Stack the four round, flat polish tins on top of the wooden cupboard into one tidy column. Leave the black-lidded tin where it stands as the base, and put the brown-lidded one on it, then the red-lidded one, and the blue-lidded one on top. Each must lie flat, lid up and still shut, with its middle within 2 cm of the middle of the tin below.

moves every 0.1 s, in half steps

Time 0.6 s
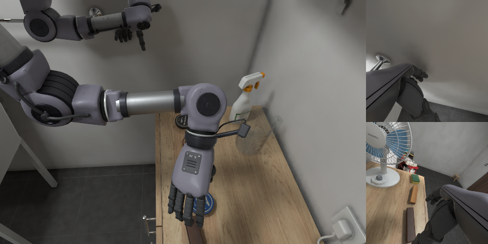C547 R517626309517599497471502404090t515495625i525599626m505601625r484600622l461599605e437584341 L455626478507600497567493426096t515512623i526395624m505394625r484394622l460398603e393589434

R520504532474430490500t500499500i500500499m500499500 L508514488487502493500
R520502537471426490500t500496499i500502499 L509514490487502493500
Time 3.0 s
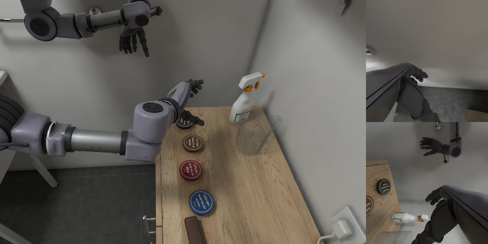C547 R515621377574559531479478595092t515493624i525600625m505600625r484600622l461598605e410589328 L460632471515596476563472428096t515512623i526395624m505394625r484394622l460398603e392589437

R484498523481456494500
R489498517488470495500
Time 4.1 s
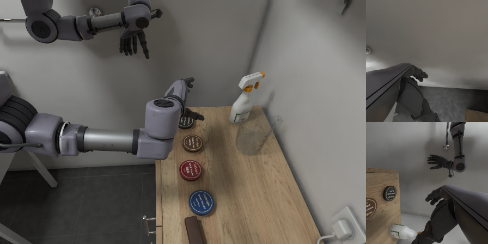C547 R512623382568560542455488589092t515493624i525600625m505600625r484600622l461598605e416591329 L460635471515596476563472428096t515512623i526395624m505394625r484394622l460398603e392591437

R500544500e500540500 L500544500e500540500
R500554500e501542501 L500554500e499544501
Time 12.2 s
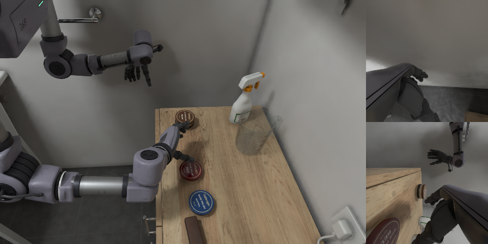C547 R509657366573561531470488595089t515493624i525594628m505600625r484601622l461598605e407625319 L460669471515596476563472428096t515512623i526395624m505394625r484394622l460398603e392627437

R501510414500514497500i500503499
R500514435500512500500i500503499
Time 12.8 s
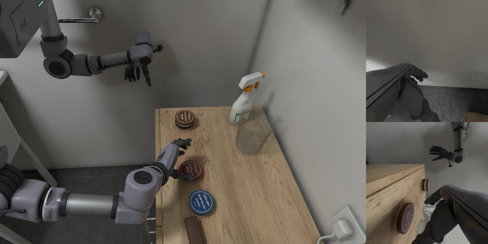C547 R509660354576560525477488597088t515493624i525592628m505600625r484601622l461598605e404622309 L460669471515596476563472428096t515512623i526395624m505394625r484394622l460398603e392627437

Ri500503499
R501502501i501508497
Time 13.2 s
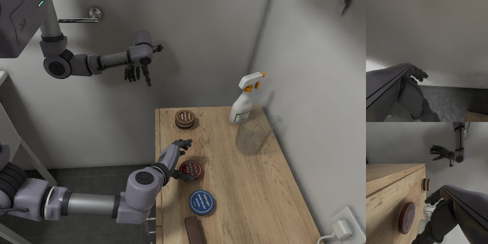C547 R510662354576560525477488597088t515493624i525593628m505600625r484601622l461598605e404622310 L460669471515596476563472428096t515512623i526395624m505394625r484394622l460398603e392626437

R520534508i500503499
R517542508499502499500i500503499
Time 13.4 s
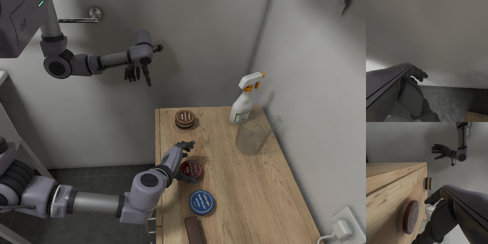C547 R512666355576560525477488597088t515493624i525592628m505600625r484601622l461598605e407623312 L460669471515596476563472428096t515512623i526395624m505394625r484394622l460398603e392626437

R512538505i501508497
R506532503t500502500i501510497m500498500r500499500l500502499
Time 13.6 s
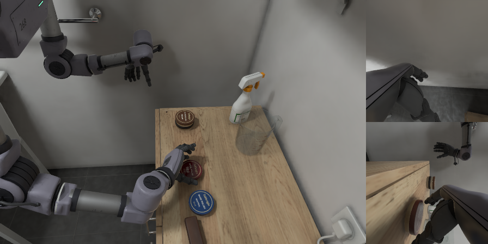C547 R513669355576560525478489597088t515493624i525592628m505600625r484601622l461598605e408624315 L460669471515596476563472428096t515512623i526395624m505394625r484394622l460398603e392626437

R503524500t500505500i501507497m500494500r500495500l500499500
R501514499t500508500i500500498m500491500r501492500l501496502
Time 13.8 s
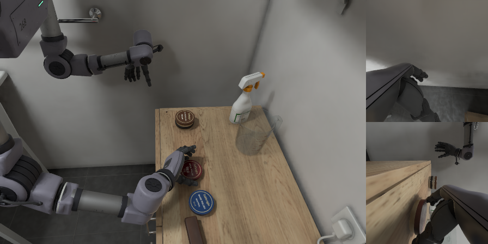C547 R514672355576560525478489597084t515497624i525596627m505596625r485597622l461598605e409624316 L460669471515596476563472428096t515512623i526395624m505394625r484394622l460398603e392626437

R500508500t500510500i500496498m500490500r501490500l501494503
Rt500511500m500489500r501490500l501494503
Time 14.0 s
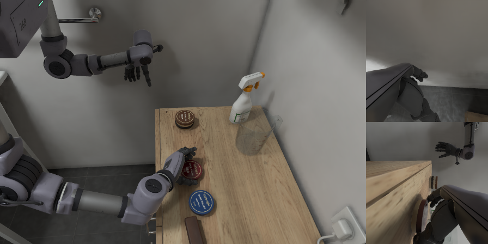C547 R514673355576560525478489597076t515502625i525593626m505591625r485593622l462596606e409624316 L460669471515596476563472428096t515512623i526395624m505394625r484394622l460398603e392626437

Rt500504500i500495499m500495500r500496500l501495502
Rt499500500i500499500m500499500r500495500l501494502
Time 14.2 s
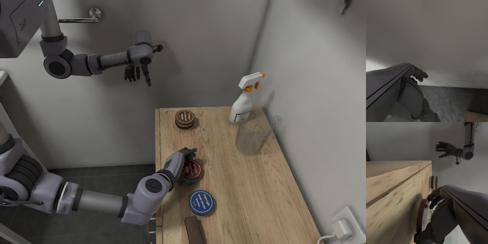C547 R514673355576560524478489597070t515504624i525593625m505586625r486588622l463591608e409624316 L460669471515596476563472428096t515512623i526395624m505394625r484394622l460398603e392627437

Rt500504500i500496501m500501500l502493501
Rt501512500i500494501m500499500
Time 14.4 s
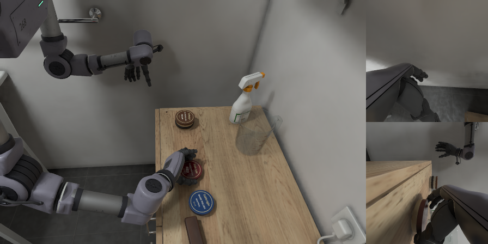C547 R514673355576560524478489597070t515505624i525593625m505586625r486585622l464586609e409624316 L460669471515596476563472428096t515512623i526395624m505394625r484394622l460398603e392627437

R500496500t501516500i499491501m500497500
R499482501t501514500
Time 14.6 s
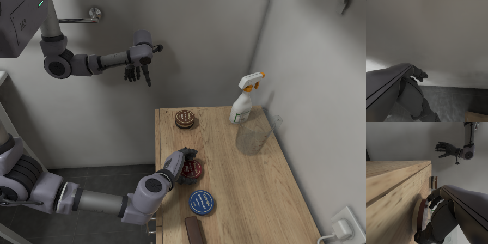C547 R514673355576560524478489597068t515507624i525594625m505585625r486585622l464585609e409624316 L460669471515596476563472428096t515512623i526395624m505394625r484394622l460398603e392627437

R499466507t501514500i499488501m500497500r500498500l500498500
R498452526500496500500i499487500
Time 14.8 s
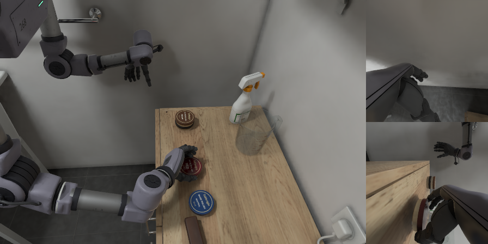C547 R513668357576560524478489597066t515508625i525594625m505583625r486584622l464584609e408624316 L460669471515596476563472428096t515512623i526395624m505394625r484394622l460398603e392627437

R498442550500492500500t501513499
R497446574501488501500
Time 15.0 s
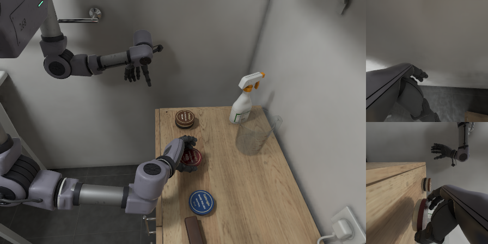C547 R513662363575560527474489596066t515507625i525594625m505582625r486583622l464583609e408624316 L460669471515596476563472428096t515512623i526395624m505394625r484394622l460398603e392627437

R495460588501484501500
R493468597501482501500
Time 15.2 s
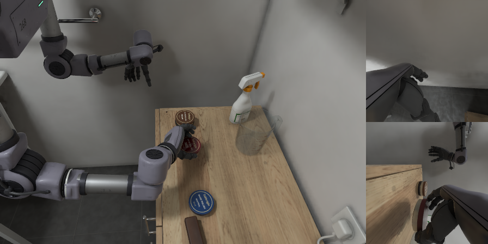C547 R512658373573560531468489594066t514507624i525594625m505582625r486583622l464583609e410625321 L460669471515596476563472428096t515512623i526395624m505394625r484394622l460398603e392626437

R493474599500482500500
R494482601500482500500
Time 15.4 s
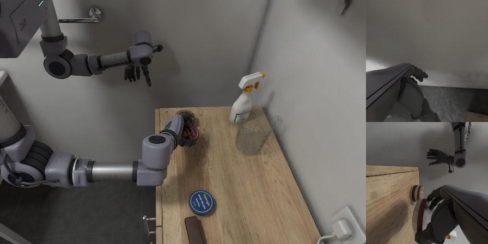C547 R511656384571560536463489592066t514507624i525594625m505582625r486583622l464583609e411627329 L460669471515596476563472428096t515512623i526395624m505394625r484394622l460398603e392626437

R494486601501482501500
R494492592503482500500
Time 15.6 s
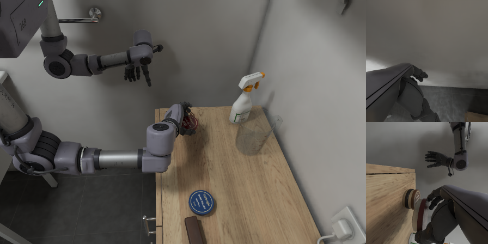C547 R510654395569560541457489590066t514507624i525594625m505582625r486583622l464583609e413627337 L460669471515596476563472428096t515512623i526395624m505394625r484394622l460398603e392626437

R493498584501484501500
R495502561501488501500
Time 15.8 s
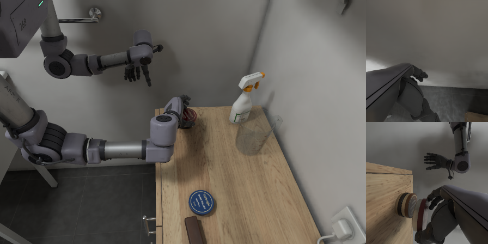C547 R510654401567560544453489588066t514507624i525594625m505582625r486583622l464583609e415627344 L460669471515596476563472428096t515512623i526395624m505394625r484394622l460398603e392626437

R496502543500492500500
R498502520500496500500
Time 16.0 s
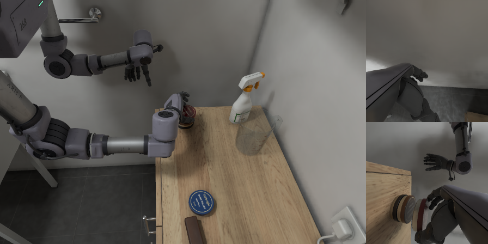C547 R509655406565560546451489586066t514507624i525594625m505582625r486583622l464583609e416627348 L460669471515596476563472428096t515512623i526395624m505394625r484394622l460398603e392626437

hold
hold
hold
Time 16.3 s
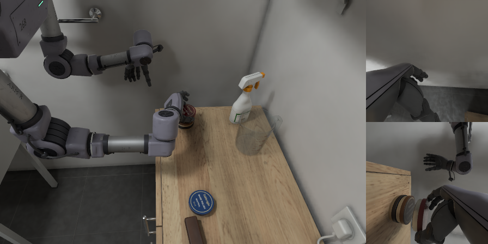C547 R509655407565560546450488586066t514507624i525594625m505582625r486583622l464583609e416626348 L460669471515596476563472428096t515512623i526395624m505394625r484394622l460398603e392626437

hold
R499510513
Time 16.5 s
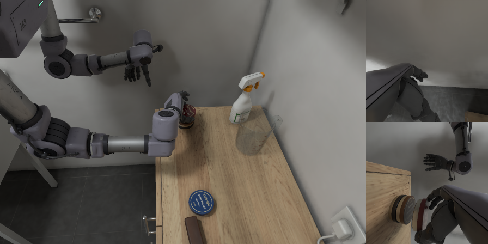C547 R509655407565560546450488586066t514507624i525594625m505582625r486583622l464583609e416626348 L460669471515596476563472428096t515512623i526395624m505394625r484394622l460398603e392627437

R500520527
R500524527t503513500
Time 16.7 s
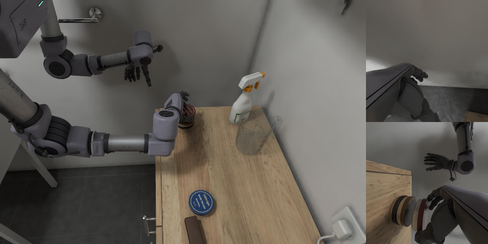C547 R509657410565560546450488586066t514507624i525594625m505582625r486583622l464583609e417626351 L460669471515596476563472428096t515512623i526395624m505394625r484394622l460398603e392627437

R499524516
R499520504
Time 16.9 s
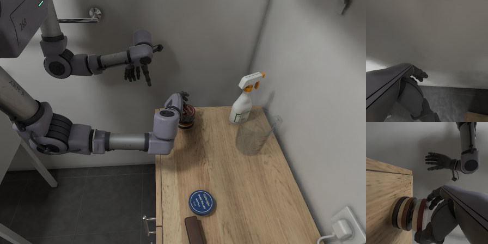C547 R509659412565560546450488586066t516507625i525594625m505582625r486583622l464583609e417626352 L460669471515596476563472428096t515512623i526395624m505394625r484394622l460398603e392626437

R499516501t501510500i499491501
Rt500503500i500497500
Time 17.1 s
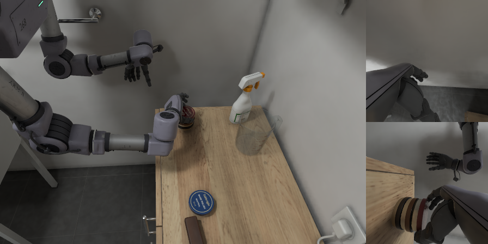C547 R509661412565560546450488586066t516507625i525594625m505582625r486583622l464583609e417626352 L460669471515596476563472428096t515512623i526395624m505394625r484394622l460398603e392626437

R501504501t499500500i500501500
R500502500t500499500m500501500r500501500l500501500
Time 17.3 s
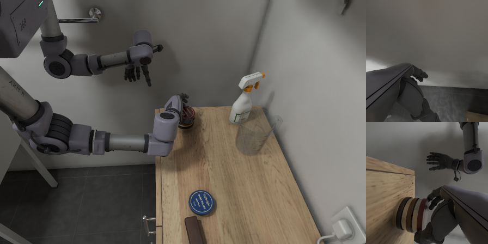C547 R509661412565560546450488586067t515507625i525595625m505582625r486583622l464583609e417626352 L460669471515596476563472428096t515512623i526395624m505394625r484394622l460398603e392626437

R500500500t500499500m500502500r500502500l500502500
Rt500499500i500501500
Rt500497500i500503500m500504500r500504500l499503500
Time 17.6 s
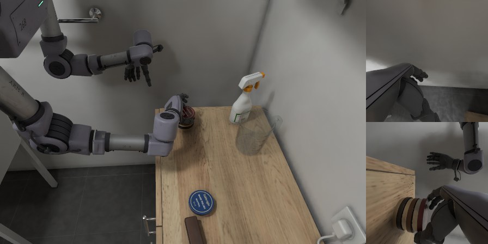C547 R509662412565560546450488586069t515505624i525596625m505583625r486584622l464584609e417626352 L460669471515596476563472428096t515512623i526395624m505394625r484394622l460398603e392627437

Rt500493500i501506500m500509500r499509500l499507499
Rt500490500i501507500m500513500r499513500l498511497
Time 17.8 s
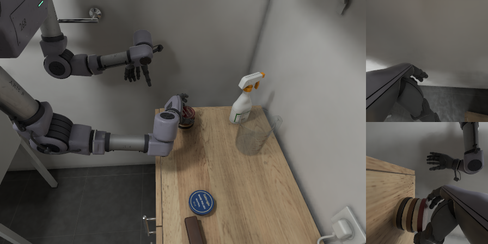C547 R509662412565560546450488586073t515504625i525598625m505586625r486586622l464586609e417626352 L460669471515596476563472428096t515512623i526395624m505394625r484394622l460398603e392627437

Rt500489500m500514500r499512500l498511496
Rt500492499i500503499m500511500r499510500l498508496
